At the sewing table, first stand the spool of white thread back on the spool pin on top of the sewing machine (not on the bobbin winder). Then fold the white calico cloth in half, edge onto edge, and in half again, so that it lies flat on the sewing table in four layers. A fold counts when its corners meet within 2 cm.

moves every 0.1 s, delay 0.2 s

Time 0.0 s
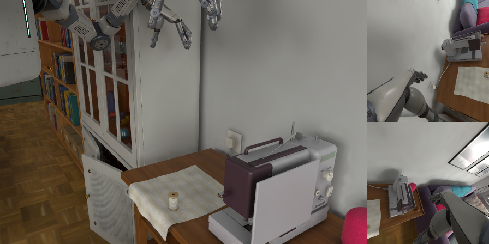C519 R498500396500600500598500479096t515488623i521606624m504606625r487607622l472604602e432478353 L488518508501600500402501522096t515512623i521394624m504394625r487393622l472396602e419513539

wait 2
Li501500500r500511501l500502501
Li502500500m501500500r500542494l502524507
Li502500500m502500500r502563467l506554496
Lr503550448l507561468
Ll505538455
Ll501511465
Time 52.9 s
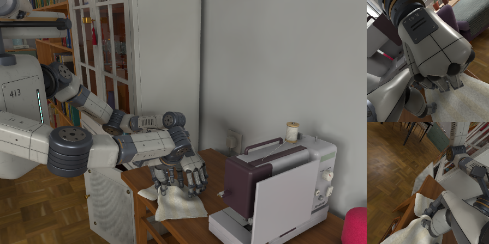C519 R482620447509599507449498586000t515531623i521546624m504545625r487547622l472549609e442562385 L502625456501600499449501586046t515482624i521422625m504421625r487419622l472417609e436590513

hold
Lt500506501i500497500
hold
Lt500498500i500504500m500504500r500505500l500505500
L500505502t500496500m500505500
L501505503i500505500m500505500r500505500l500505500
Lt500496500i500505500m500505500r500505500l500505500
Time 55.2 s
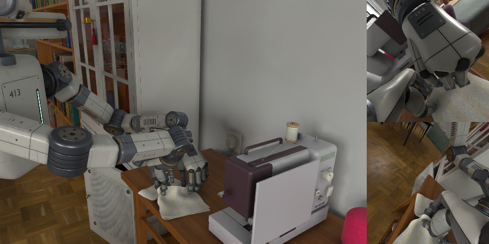C519 R482620447509599507448498586000t515531623i521546624m504545625r487547622l472549609e442562385 L504625456501600498449502586024t516483624i522442626m504446625r487448622l472445609e437589512

L501503503i500508498m500505500
Lt500488499i500506498m500501499
Lt501474495i499511496m500504497
Lt502463489i498516493m500507496
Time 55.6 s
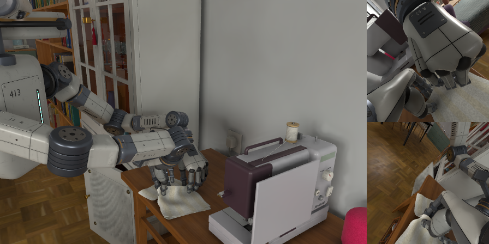C519 R482620447509599507448498586000t515531623i521546624m504545625r487547622l472549609e442562385 L504625457501600498449502586018t516483624i521447626m504451626r487453622l472450609e437589512

L500501501t503466487i498517492m501509496
L500495501i498517491
L500490501t503469487i498518491
L500488500t503468486
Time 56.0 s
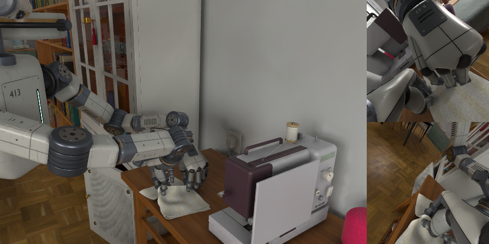C519 R482620447509599507448498586000t515531623i521546624m504545625r487547622l472549609e442562385 L504625457501600499449501586000t516468623i520454624m503456623r487454622l472451609e437589512

L500489500
L501493500t503468486
hold
hold
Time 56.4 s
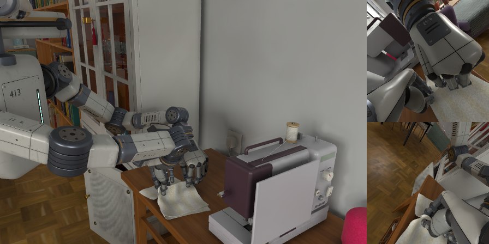C519 R482620447509599507448498586000t515531623i521546624m504545625r487547622l472549609e442562385 L504621457501600499449501586000t516467623i521453624m503457624r487454622l472451609e438588513

Lt503468485
hold
L500501500
L500506500
L499510500
L499511500
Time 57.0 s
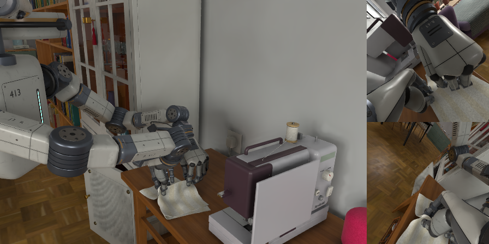C519 R482620447509599507448498586000t515531623i521546624m504545625r487547622l472549609e442562385 L505620457501600499449501586000t516466623i521453625m503457624r487454622l472451609e439587513

L500511500
hold
L500502500
L500501500
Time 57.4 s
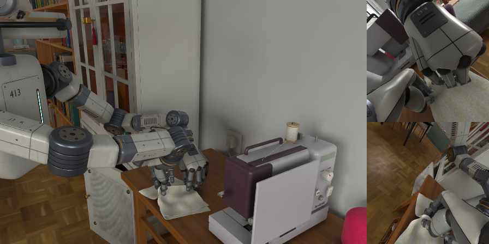C519 R482620447509599507448498586000t515531623i521546624m504545625r487547622l472549609e442562385 L504625457501600499449501586000t516466623i521453625m503457624r487454622l472451609e437589513

hold
Lt503469487i497518491r500499500l500499500
L500503500t501480493i499505498m500496500r499492501l497492502
L500504500t499504500i500483502m500477503r498475502l497480503
L500504500t499523501i501468501m499467503r499466501l500468500
Lt499528501i500466500m501467501r500477499
Lt499525500i499470498m502477498r502491498
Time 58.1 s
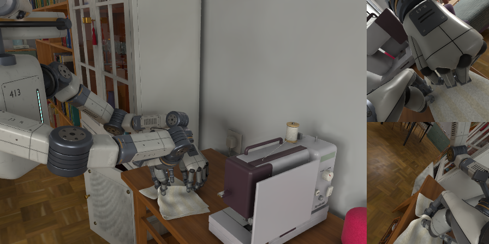C519 R482620447509599507448498586000t515531623i521546624m504545625r487547622l472549609e442562385 L505625457501600499449501586000t516465623i521451625m503453624r487449623l470446611e437589512

L499505500t499517499i498478497m503483498r502494498l502493498
Lt499514499i499485497m502490498r501495499
L498504501i500496500m500499500
L499504501t500503500i501505502m499500501r500501500l500502500
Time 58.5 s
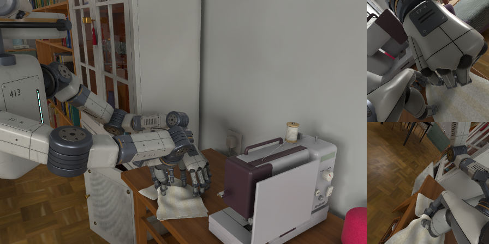C519 R482620447509599507448498586000t515531623i521546624m504546625r487547622l472549609e442562385 L505625457501600499449502586059t515489624i520414624m505415624r487420622l472417610e437589512

L500504500t500488500i501512502m499503501
L501503499t501475499i500516501m499505500
L501504498t502466495i500518499m500508499
L501504497t501477496i500513499m500507499r500503500l500503500
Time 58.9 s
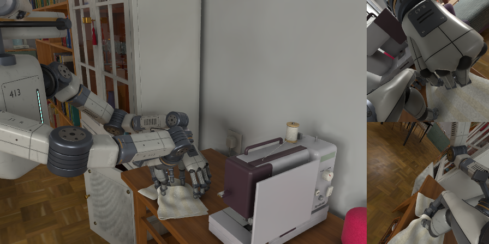C519 R482620447509599507448498586000t515531623i521546624m504546625r487547622l472549609e442562385 L504625457501600499449501586068t515494623i521411624m505412625r488417622l472416609e438589512

Lt500492499i500509500m500507500r500508500l500507500
L500503498t499504502m500506501r500510500l500509500
L501503497t499506503i500503501r500509500l500508500
L501503497t499505502m500503500r500506500l500506500
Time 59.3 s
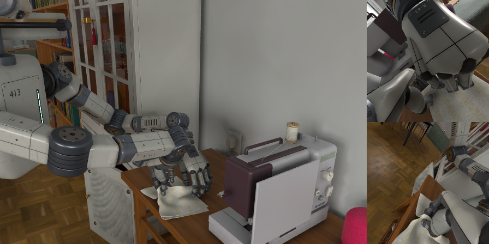C519 R482620447509599507448498586000t515531623i521546624m504546625r487547622l472549609e442562385 L505625456501600499449502586024t517464620i521429624m504420624r488420622l472419609e438589511

L500503498t499504501m500502500r500504500l500505500
L500504498m500502500r500503500
L501504497t500504501r500503500l500502500
hold
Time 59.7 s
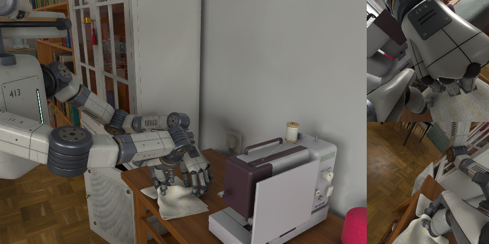C519 R482620447509599507448498586000t515531623i521546624m504546625r487547622l472549609e442562385 L506625454501600498449502586024t516469623i520433625m504426625r488431622l472429609e439589510

L500504498t500503501i500497501
Ll501501500
hold
hold
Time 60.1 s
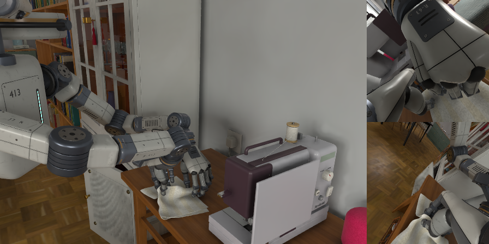C519 R482620447509599507448498586000t515531623i521546624m504546625r487547622l472549609e442562385 L506625453501600499449502586027t515472623i521434625m504427625r488434622l472431609e439589509

L498503501494500497500
L498501502490500493500t500503501i500496501r500497500l500497500
L498502502492500495500t500505500i500496500m500501500r500494500l500494500
Lt500505501r500494500l500494500
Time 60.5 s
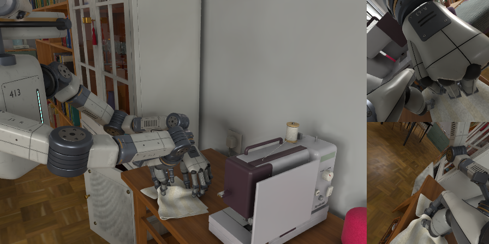C519 R482620447509599507448498586000t515531623i521546624m504546625r487547622l472549609e442562385 L506625453504600493449508586028t515473624i521432625m504427625r488434622l473432609e438590510

L500503500t500506501
Lt501506501
Lt500507501
Lt500507501
Lt500508501
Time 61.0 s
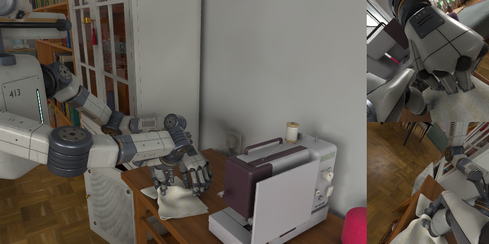C519 R482620447509599507448498586000t515531623i521546624m504546625r487547622l472549609e442562385 L506624453507599488449514585032t515475624i521429625m504428625r488428622l473426609e435591512

hold
Lt500508501
Lt500508501
hold
L499503501502500501500t501514500i500493500m500494500r500494500l500494500
L499500500507500504500t501515500
L498498500510502506500t501514500r500495500l500495500
L494497503506508504500t500508500
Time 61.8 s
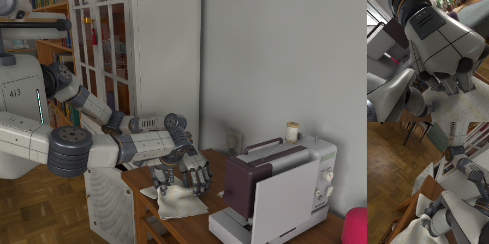C519 R482620447509599507448498586000t515531623i521546624m504546625r487547622l472549609e442562385 L506624453506599491449511585043t515483624i521425625m504425625r488424622l473422609e435591512

L490498506502513502500t500497500
L493502505500510500500t499492500
L497505503
L499506502
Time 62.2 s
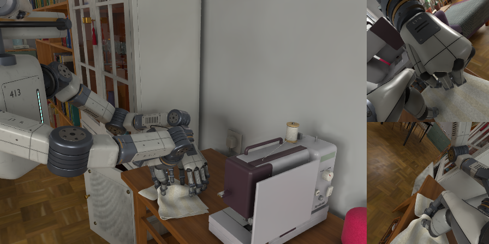C519 R482620447509599507448498586000t515531623i521546624m504546625r487547622l472549609e442562385 L503623455501600499458501591056t516493624i521422625m504422625r488421622l473419609e439588512

L500505501t500498500
L500504500
Lt500498500
hold
Lm500499501
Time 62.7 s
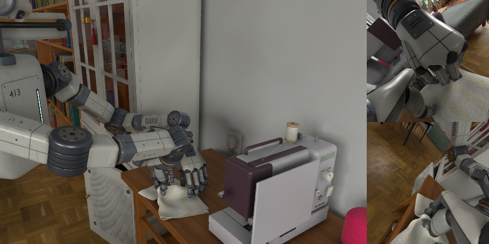C519 R482620447509599507448498586000t515531623i521546624m504546625r487547622l472549609e442562385 L502625456501600499461502592049t515486624i521422625m504422625r488421622l473419609e438588512

Lt500497500i501500500
hold
L500503500501500501500t500505500i500493500m499491500r500492500l500492500
L500502500506500503500t500507500m499490500
L500500500509500505500t500508500i500494500m499489500
L499500501507500503500t500504500i500496500m500492501
L499502502t500501500i500497500
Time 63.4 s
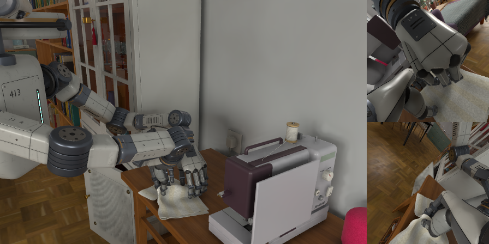C519 R482620447509599507448498586000t515531623i521546624m504546625r487547622l472549609e442562385 L502625456500600503462498592057t515489624i521417625m504417625r488415622l472412609e440587511

L498502502i500498500
L498503502499500500500
L499506503495500499500
L498507503491500497500i500501500m500499501
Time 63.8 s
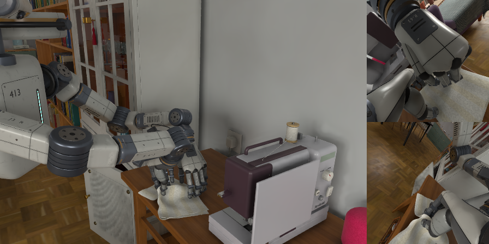C519 R482620447509599507448498586000t515531623i521546624m504546625r487547622l472549609e442562385 L502624457498600508462492592065t515493624i521413625m504412625r488414622l473411609e441586511

hold
Lm500500501
L500504500i500501500
Lm500501500
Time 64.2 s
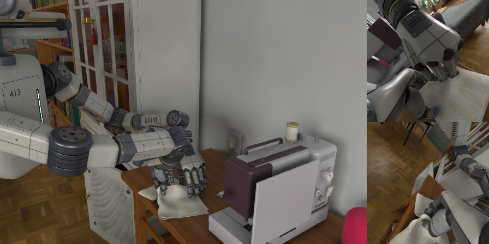C519 R482619447509599507448498586000t515531623i521546624m504546625r487547622l472549609e442562385 L502625457501600499462502592065t515492624i521413625m504411625r488414622l473411609e438588514

Lt500499500
Lm500502500
L499504500500499501500t500494500i500506500m500505500r500505500l500504500
L501504501
L502504501500498500500i500505500m500505500r500505500l500504500
L502504500500497500500t500495500i500505500m500505500r500505500l500504500
L503504500t500495500i500505500m500505500r500505500l500504500
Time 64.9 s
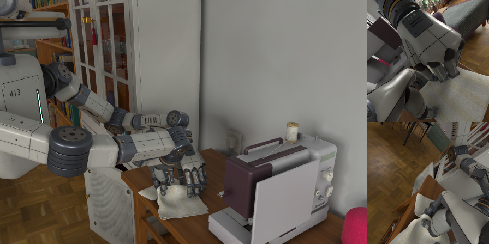C519 R482620447509599507448498586000t515531623i521546624m504546625r487547622l472549609e442562385 L502625457501600498461502592059t515491624i521418625m504415625r488417622l473415610e438588513

L503504500500498501500i500505500m500505500r500505500l500504500
L502504500500497501500t500495500i500505500m500505500r500505500l500504500
L502504500500497500500t500495500i500505500m500504500r500505500l500504500
L503504500500497500500t500495500i500505500m500504500r500505500l500504500
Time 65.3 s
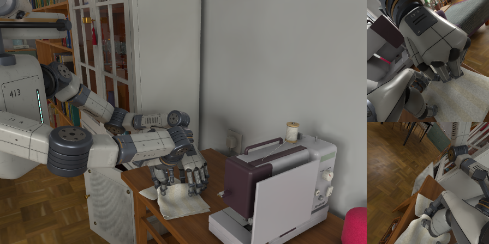C519 R482620447509599507448498586000t515531623i521546624m504546625r487547622l472549609e442562385 L503625457501600499459502591052t515488624i521423625m504420625r488422622l473419609e438588513

L503504500t500499500i500505500m500504500r500505500l500504500
L503504500500498500500i500505500m500504500r500505500l500504500
L502504501501497500500t500501500i500505500m500504500r500505500l500504500
L502504501501497500500i500505500m500504500r500505500l500504500
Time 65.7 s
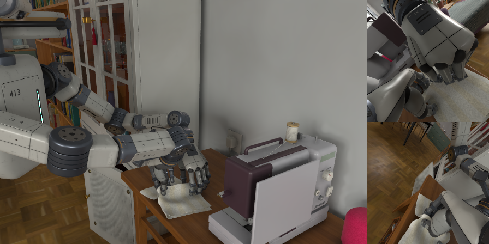C519 R482620447509599507448498586000t515531623i521546624m504546625r487547622l472549609e442562385 L504625457501600498455502589044t515486624i521428625m504425625r488429622l473424609e438588513

L503503501500497500500i499505500m500504501r500505500l500505500
L503503501i499505500m500504501r500505500l500505500
L503502501500497500500i499505500m500504500r500505500l500505500
L502501501i500506500m500505500r500505500l500506500
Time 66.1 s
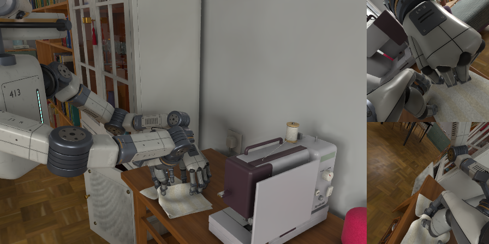C519 R482620447509599507448498586000t515531623i521546624m504546625r487547622l472549609e442562385 L505625457501600499451502587040t516488624i522434625m504431625r488436622l472430609e438588512

L501498501i500506500m500505500r500506500l500506500
L500496500501499500500i500506500m500505500r500506500l500506500
L500494499i500506500m500505500r500506500l500506500
L499494499i500506500m500505500r500506500l500506500
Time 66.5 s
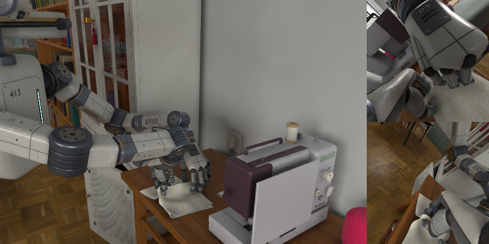C519 R482620447509599507448498586000t515531623i521546624m504546625r487547622l472549609e442562385 L505625457501600499449502586034t516487624i521441626m504437625r488442622l472438610e438588512

L499496500i500507499m500505500r500506500l500506500
L500497500i500507499m500505500r500505499l501506500
Li500506499m500505500l501506500
Lm500505500
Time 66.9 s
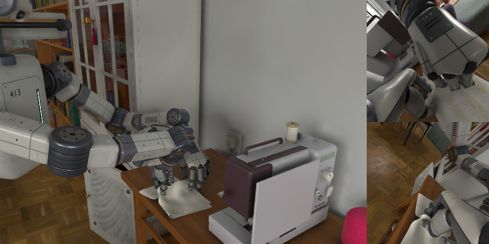C519 R482620447509599507448498586000t515531623i521546624m504546625r487547622l472549609e442562385 L505622457501600499449501586026t516487624i521448626m504443625r488450622l472445610e439588512

Lm500505500
L500499500m500505500
L500497500t500485499i500502499m500501499
L501496500t501470495i499508496m500504497
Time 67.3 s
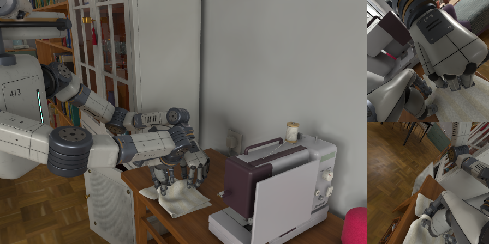C519 R482620447509599507448498586000t515531623i521546624m504546625r487547622l472549609e442562385 L505622457501600499449501586020t515487624i521455624m504449626r488453621l473451610e439588512

L500497500t503460489i498514493m500507496
L500499500t503465487i497513493m501509496
Lt503467487m501508497
Lt503467487
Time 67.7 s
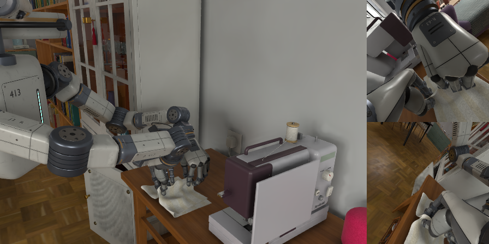C519 R482620447509599507448498586000t515531623i521546624m504546625r487547622l472549609e442562385 L505621457501600499449501586002t515473623i521458622m504453624r488453621l473451610e439587512

hold
Lt503467486m500507496
R501498500 L500498500499500500500
R503491498497503499500 L502490497497500498500
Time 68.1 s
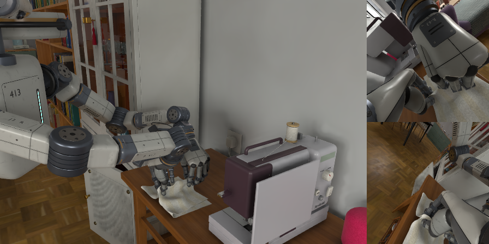C519 R482620447509599507448498586000t515531623i521546624m504546625r487547622l472549609e442562385 L505621457501600499449501586000t516470624i521455624m505456624r488453621l473451610e439587512

R505482495493507498500 L505480495494500496500t503467486
R507475492490510497500e504475490 L507472493492499495500
R509471490489512497500 L508469491491499494500
R510471488489511497500 L510468489490499494500i497517491
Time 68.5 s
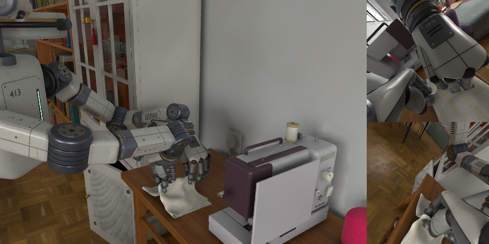C519 R483617446510599504451502587000t515531623i521546624m504546625r487547622l472549609e443558384 L506617456503600496449505586000t516469624i522455624m503456623r488453621l473451610e439587513

R511473485490509497500 L511469487490500494500
R512477483491507497500 L513474484492500495500
R513481481492505497500 L515478482493499495500
R514485479493503497500 L516483480493499495500
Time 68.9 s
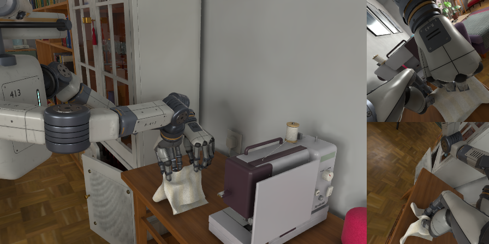C519 R488603440514598484468520593000t515531623i521546624m504546625r487547622l472549609e444547381 L510602450512597480449523583000t516469624i521454624m503456623r488453621l473451610e441586512

R514488477493501497500 L517486479494500496500
R514490477494500497500 L517487479495500496500
R514491478495500497500 L516488480495500496500
R511492481495500497500 L514491482495500497500
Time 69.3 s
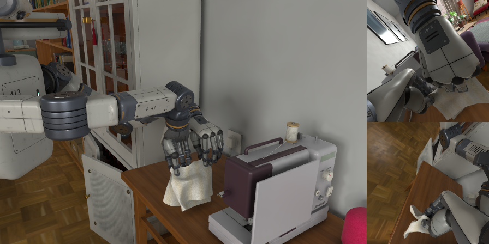C519 R493596432517595474473530592000t514531623i521546624m504546625r487547622l472549609e444541381 L516595442518594471450534580000t516468624i521454624m503456623r488453621l473451610e446585505

R509494485496500498500 L511493486496499497500
L507496493
R501501497
hold
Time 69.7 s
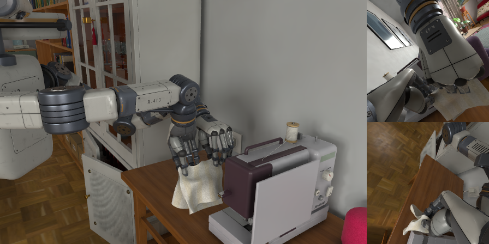C519 R499591423522592467475538589000t514531623i521546624m504546625r487547622l472549609e444539381 L522590432522590464452543577000t516468624i521454624m503456623r488453621l473451610e449584499

hold
hold
R499501500
hold
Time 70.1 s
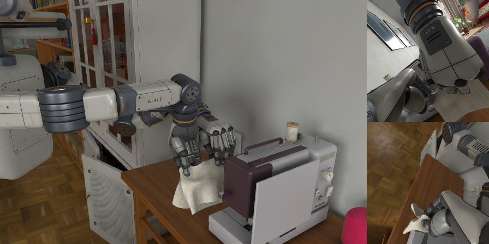C519 R500591422522592466475539589000t514531623i521546624m504546625r487547622l472549609e444538381 L523589431523590463452543577000t516468624i521454624m503456623r488453621l473451610e450584498

hold
hold
hold
hold
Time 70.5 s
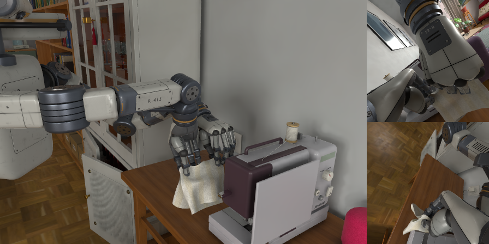C519 R499591422522592466475539589000t514531623i521546624m504546625r487547622l472549609e444538381 L523589431523590463452543577000t516468624i521454624m503456623r488453621l473451610e450584498

hold
hold
hold
hold
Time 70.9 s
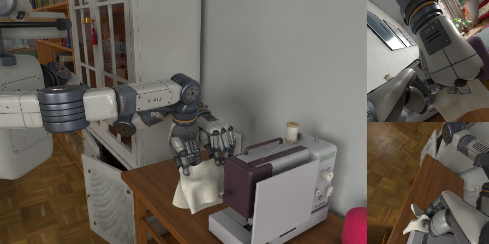C519 R499591422522592466475539589000t514531623i521546624m504546625r487547622l472549609e444538381 L523589431523590463452543577000t516468624i521454624m503456623r488453621l473451610e449584498

hold
hold
hold
R497511502499500500500e500502499 L499510504500500500500
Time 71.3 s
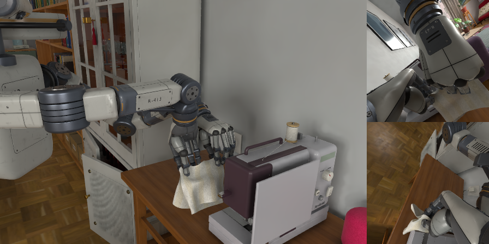C519 R499591422522592466475539589000t514531623i521546624m504546625r487547622l472549609e444538381 L523589431523590463452543577000t516468624i521454624m503456623r488453621l473451610e449584498

R496520505498500499500e500504500 L497519507499500499500
R495525506498500499500 L496524509
R494525507498500499500 L496524510499500499500
R492522510 L495521512498500498500
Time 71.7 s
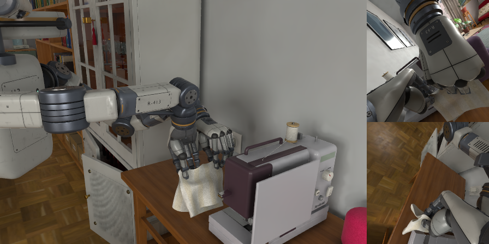C519 R499594423522591465475540588000t514531623i521546624m504546625r487547622l472549609e444539381 L523592432523590463453544576000t516468624i521454624m503456623r488453621l473451610e447586499

R490519513499500499500 L492518516
R488515517 L490513519499500499500
R487510519499500500500 L489508521
R485507520 L487506522
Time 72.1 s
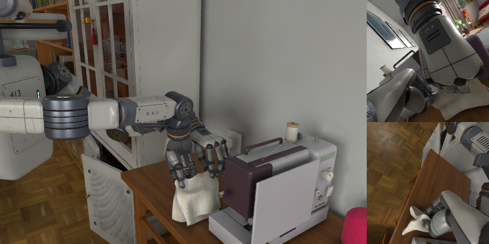C519 R497603426524590463476542587000t514531623i521546624m504546625r487547622l472549609e445543382 L520601436525588460454547575000t516468624i521454624m503456623r488453621l473451610e441591503

R484505521499500500500 L487504523500500500500
R484505522e501507509 L487504523499500499500e492501509
R485506522499500500500e500512510 L487505524e481502515
R484509522e500514511 L486509525
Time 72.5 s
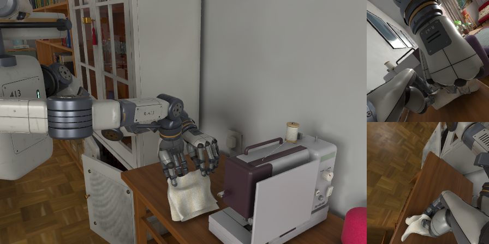C519 R491606436525589461477544587000t514531623i521546624m504546625r487547622l472549609e445543385 L514604446525588459454548575000t516468624i521454624m503456623r488453621l473451610e435593510

R484512523499499500500e499517513 L486511525500500500500
R484514523e499516515 L486513524499500500500
R484516523499500500500e498515516 L486515524499500499500
R485518521e497514514 L487517522
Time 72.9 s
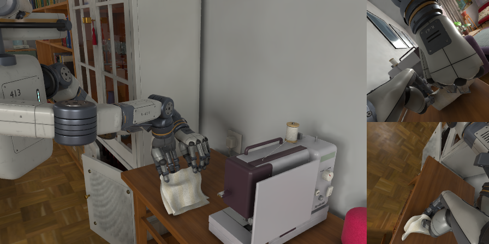C519 R485609445525588460477546586000t514531623i521546624m504546625r487547622l472549609e445549390 L508607455526587458454550574000t516468624i521454624m503456623r488453621l473451610e427594516

R485519520499500499500e496517515 L488518521499500499500
R486519519e496515515 L489518520
R487518518e496513515 L489517519
R489516515499500500500e494514512 L491515517500500500500
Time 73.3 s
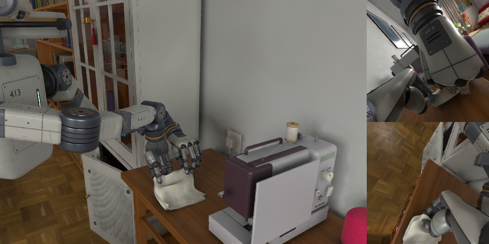C519 R480615453526587459477547585000t514531623i521546624m504546625r487547622l472549609e444555397 L503613463527586457455551573000t516468624i521454624m503456623r488453621l473451610e418596520

R491513512e494515511 L493512514
R494507507 L496507508500500500500
hold
L500501502500500500500
